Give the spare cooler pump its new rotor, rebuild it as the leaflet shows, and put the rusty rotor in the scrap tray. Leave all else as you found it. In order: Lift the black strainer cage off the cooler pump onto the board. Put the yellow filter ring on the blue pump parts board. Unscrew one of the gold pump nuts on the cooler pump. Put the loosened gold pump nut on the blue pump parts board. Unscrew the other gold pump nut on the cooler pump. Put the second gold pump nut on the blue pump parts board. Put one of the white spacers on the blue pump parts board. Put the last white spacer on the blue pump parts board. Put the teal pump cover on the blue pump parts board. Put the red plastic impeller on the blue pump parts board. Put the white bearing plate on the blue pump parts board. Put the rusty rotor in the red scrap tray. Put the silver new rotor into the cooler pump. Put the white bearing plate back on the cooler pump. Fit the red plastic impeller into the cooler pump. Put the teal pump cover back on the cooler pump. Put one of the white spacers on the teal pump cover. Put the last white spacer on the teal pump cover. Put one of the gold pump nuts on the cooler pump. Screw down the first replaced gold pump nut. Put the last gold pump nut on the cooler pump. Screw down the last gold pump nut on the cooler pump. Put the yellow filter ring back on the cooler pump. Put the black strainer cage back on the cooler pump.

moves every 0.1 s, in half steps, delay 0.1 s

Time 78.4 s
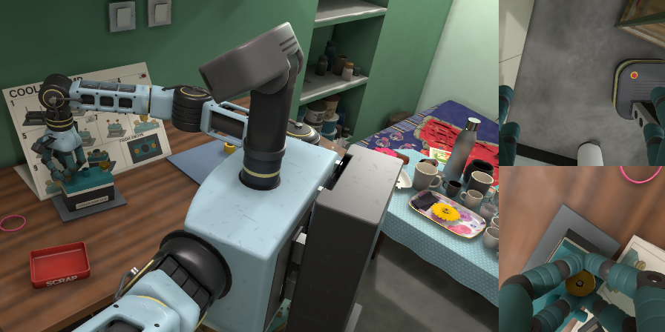C533 R404675488500600500406500533000t519496629i519508629m481505631r481493632e481624494 L401648327500600500544500590112t519566631i519434631m481434631r481566631e470593291

R504500499m500510501r500490500
hold
Rr500498500
hold
hold
hold
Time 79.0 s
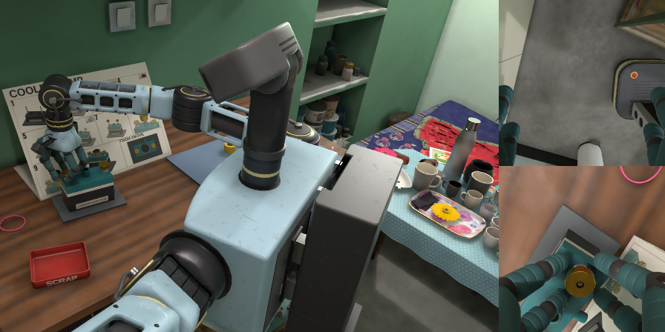C533 R404675488500600500406500533021t518481631i519518631m481518631r481481631e481624494 L401648327500600500544500590112t519566631i519434631m481434631r481566631e470593291

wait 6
R503498499500508500500
R503498492500530500500
R502498488500552500500
R501498485500564500500
R500500487499566502500
R500500489499568502500
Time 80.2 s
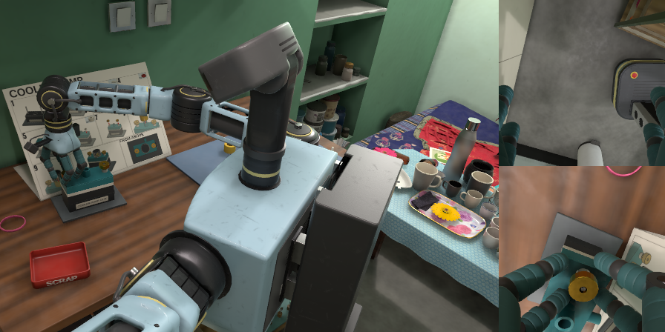C533 R404675486500600500417500556021t518481631i519518631m481518631r481481631e481624493 L401648327500600500544500590112t519566631i519434631m481434631r481566631e470593291

R500500489500568500500
R499498491500568500500m500496499
R501498492500568500500
R503500492500566500500m500491498
R503500492499566502500m500489498
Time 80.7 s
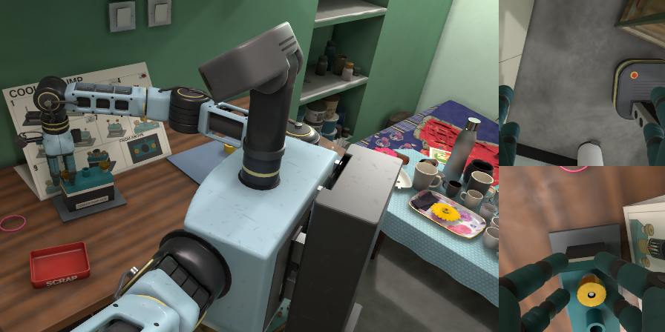C533 R402675485500600500457499590021t518481631i519518631m481526632r481481631e480624491 L401648327500600500544500590112t519566631i519434631m481434631r481566631e470593291

R503498492499568502500m500487497
R504498499500484500500m500485496
Rm500483496
Rm500482495
Rm500483495
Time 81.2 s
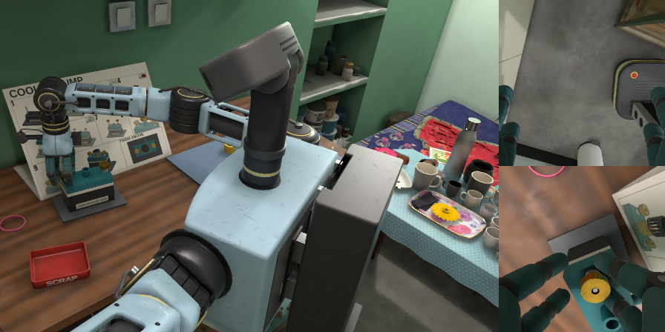C533 R403675485500600501478499598021t518481631i519518631m481525632r481481631e480624491 L401648327500600500544500590112t519566631i519434631m481434631r481566631e470593291

Rm500484495
R498498493500492500500m500484495
R498496493499476502500m500484495
R499496491499462502500m500484495
R499496491499454502500m500484495
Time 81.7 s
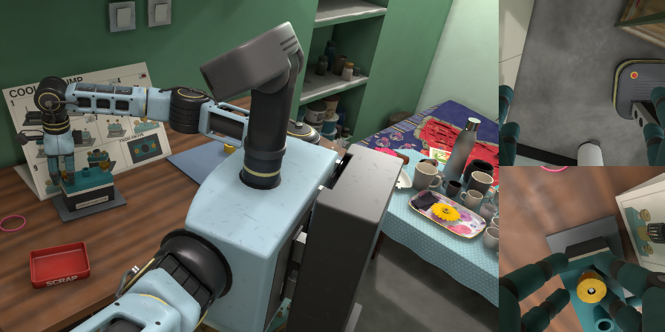C533 R403675486500600501468499595021t518481631i519518631m481521632r481481631e480624491 L401648327500600500544500590112t519566631i519434631m481434631r481566631e470593291

R499498491500450500500
R501498492500450500500m500484494
R501496492500456500500
hold
R501496490500486500500
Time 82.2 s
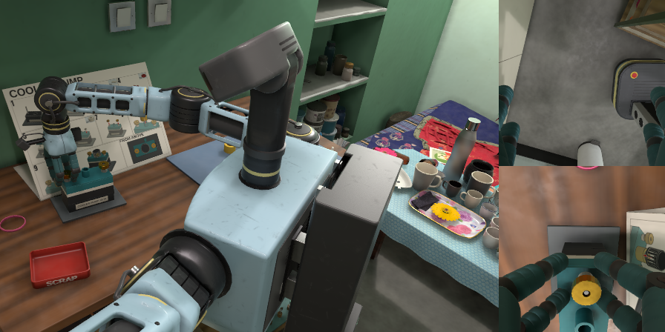C533 R403675486500600501437499577021t518481631i519518631m481518631r481481631e480624492 L401648327500600500544500590112t519566631i519434631m481434631r481566631e470593291

Rm500486495
hold
hold
R504496495t500504500i500496500m500496498r500504500
Rm500499500
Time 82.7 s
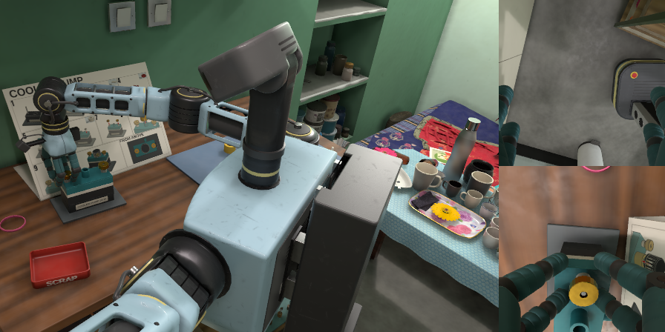C533 R402675485500600501432499574021t518481631i519518631m481517631r481481631e480624491 L401648327500600500544500590112t519566631i519434631m481434631r481566631e470593291

R503496497t500504500m500501500r500504500
R503498499t500504500i500496500r500504500
Rt500504500i500496500r500504500
Rt500504500i500496500r500499500
Rt500504500i500496500m500499499r500499500
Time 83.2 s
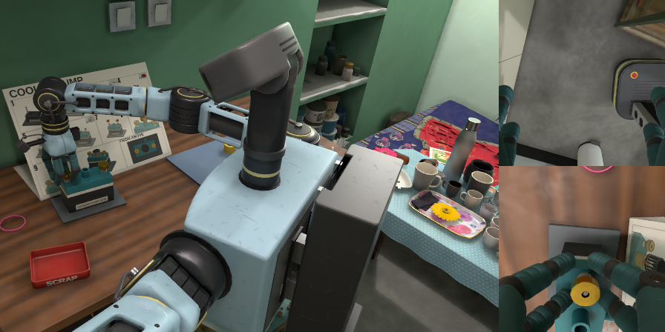C533 R403675485500600501432499574010t518487631i519513631m481520631r481485631e480624491 L401648327500600500544500590112t519566631i519434631m481434631r481566631e470593291

Rt500504501i500496501m500499500
Rt500504500i500496500
R504498501t500505500i500495500
Rt500502499i500497499m500496499r500504499
Rt500504498i500493497m500491497r500509497
Rt500506496i500490494m500487495r500512495
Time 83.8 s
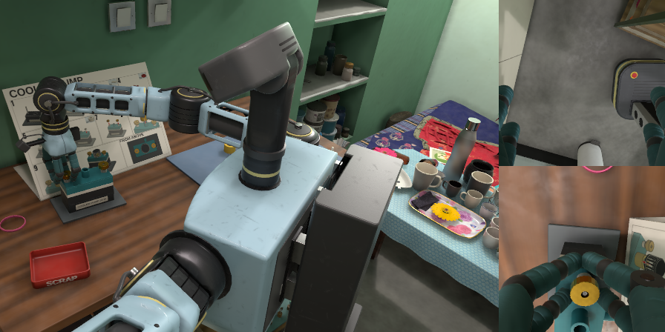C533 R403675485500600501432499573000t518493631i519507631m481520631r481485631e480624491 L401648327500600500544500590112t519566631i519434631m481434631r481566631e470593291

Ri500490495m500488496
Rr500511496
hold
hold
hold
hold
hold
hold
hold
hold
hold
hold
hold
R504500501
hold
hold
hold
hold
Ri500491495m500489496r500512495
Rt500506497i500490495m500488496
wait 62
Rt500502499i500494497m500491497r500509497
Rt500491501i500507500m500500499r500499499
Rt500482501i500519501m500508500r500489500
Rt500481501i500521501m500510500r500487500
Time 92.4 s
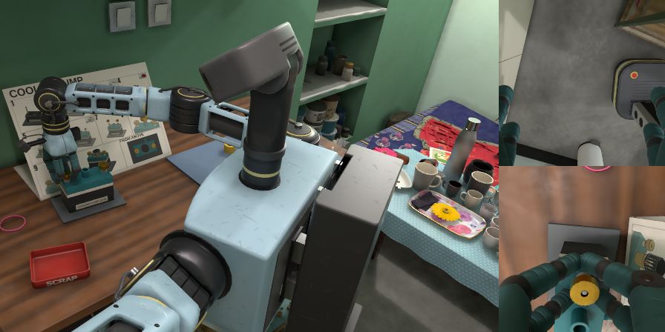C533 R403675485500600501432499573000t518492630i519506630m481518631r481486631e480624492 L401648327500600500544500590112t519566631i519434631m481434631r481566631e470593291

Rm500510501r500488501
Rm500505500r500494500
Rm500502500r500498500
hold
hold
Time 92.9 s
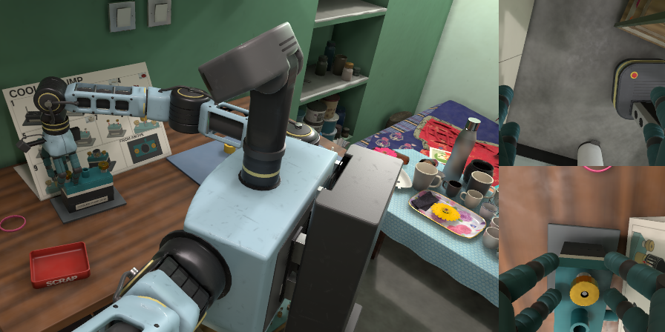C533 R403675485500600501432499573038t518473631i519527631m481527631r481473631e480624492 L401648327500600500544500590112t519566631i519434631m481434631r481566631e470593291

R502496501
R504488501
R504478499
R504472499497510501500
R507468498496526501500
R508476494496550499500
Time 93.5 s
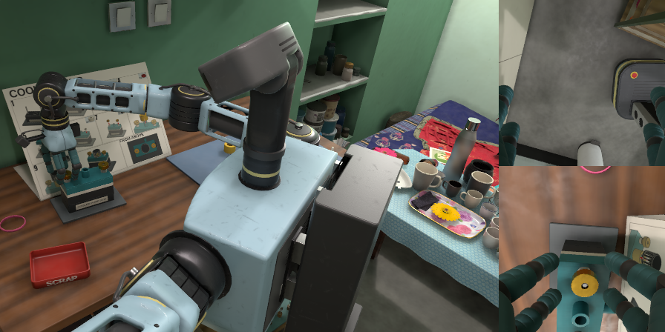C533 R403671485500600500435499576038t518473631i519527631m481527631r481473631e480623492 L401648327500600500544500590112t519566631i519434631m481434631r481566631e470593291

R511486493498570499500
R512494491498588499500
R513498492500600500500
R512500491500608500500
R512500491500610500500
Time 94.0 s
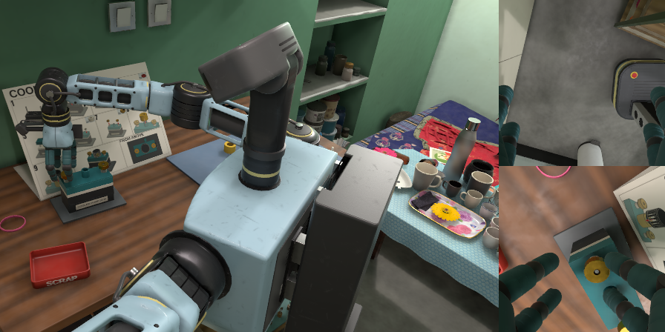C533 R404669483500600499490501599038t518473631i519527631m481527631r481473631e481622493 L401648327500600500544500590112t519566631i519434631m481434631r481566631e470593291

R509500493498610499500
R508500496498612499500
R504500499498612499500
R503498499500612500500
R498498499500612500500
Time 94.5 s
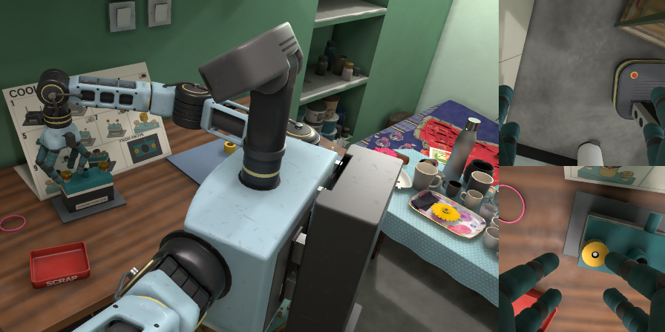C533 R405669483499600499569501572038t518473631i519527631m481527631r481473631e481622494 L401648327500600500544500590112t519566631i519434631m481434631r481566631e470593291

R496498501500612500500
R494498504500610500500
R492498506500610500500
R491498507500610500500
R489498507500612500500
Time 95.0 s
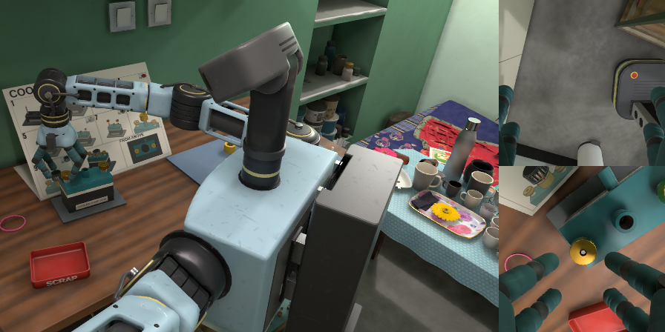C533 R404669483499600500600501495038t518473631i519527631m481527631r481473631e480622492 L401648327500600500544500590112t519566631i519434631m481434631r481566631e470593291

R488500509500612500500
R488500511500612500500
R489500513500610500500
R491500514500610500500
R495500515500610500500
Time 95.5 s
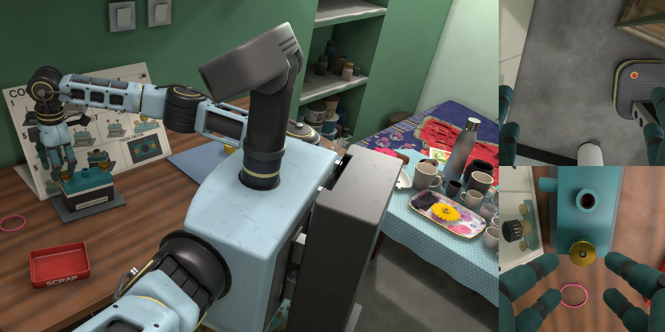C533 R401669485500600500561500420038t518473631i519527631m481527631r481473631e477622487 L401648327500600500544500590112t519566631i519434631m481434631r481566631e470593291

R498502516500612500500
R502508518500612500500
R504512518500612500500
R508516520500610500500
R510518519500610500500
